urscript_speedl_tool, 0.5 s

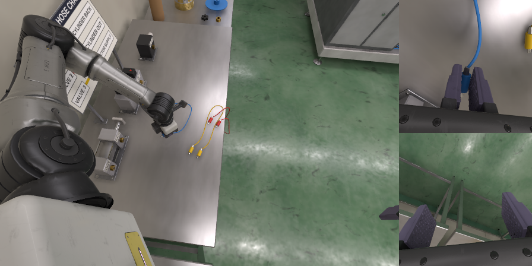R 477 484 -20, 0 100 0, 53 0 -85, 94. L -132 690 342, -4 100 -3, 61 0 -79, 14. Base. Head 58 64. Camera 769, 0 90 44, 100 0 0

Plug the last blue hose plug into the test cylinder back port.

speedl(in_tool([0.000, 0.000, 0.000, 0.00, 0.00, 0.00]), a=5) # right
rq_move(0) # right
speedl(in_tool([-0.161, -0.078, 0.019, 0.08, -0.01, 1.23]), a=5) # left
rq_move(255) # left
set_base([0.000, 0.000, 0.000])
set_head([0.00, 0.00])
